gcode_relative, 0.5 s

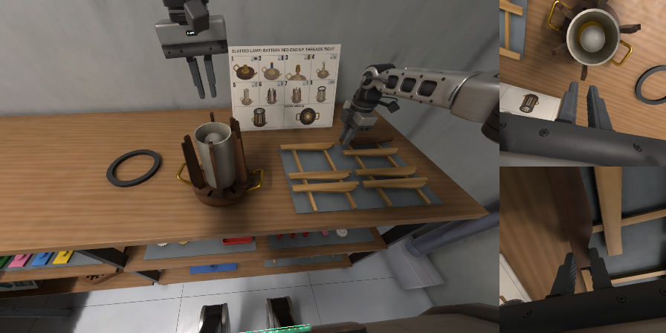R 564 -387 44, 0 0 -100, -100 3 0, 20. L 498 53 262, 1 -4 -100, -6 100 -4, 14. Base. Head -5 48. Camera 119 -7 427, 67 -6 -74, -9 -100 0

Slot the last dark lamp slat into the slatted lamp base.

T1 G91 G1 X-26.6 Y29.0 Z28.8 A-2.0 B7.5 C-15.4 S0.0
T2 G91 G1 X-45.6 Y-36.5 Z22.1 A-13.0 B-0.4 C3.9 S36.3
